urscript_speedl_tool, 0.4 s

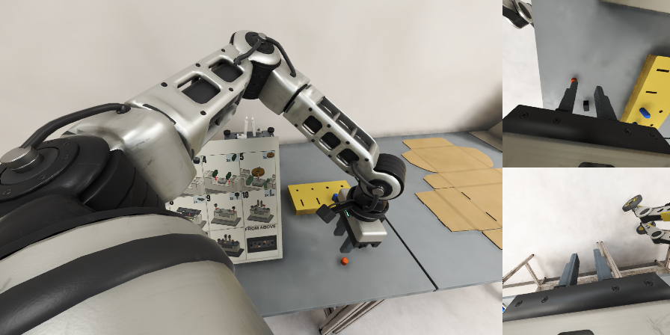R 590 270 -159, 0 100 0, -99 0 -16, 28. L 216 440 241, -1 100 0, -2 0 100, 32. Base. Head 52 41. Camera 502, 0 66 75, 100 0 0

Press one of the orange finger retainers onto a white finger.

speedl(in_tool([0.000, 0.000, 0.000, 0.00, 0.00, 0.00]), a=5) # right
rq_move(190) # right
speedl(in_tool([-0.027, -0.054, 0.053, -0.01, 0.00, 0.01]), a=5) # left
rq_move(180) # left
set_base([0.000, 0.000, 0.000])
set_head([0.00, 0.00])
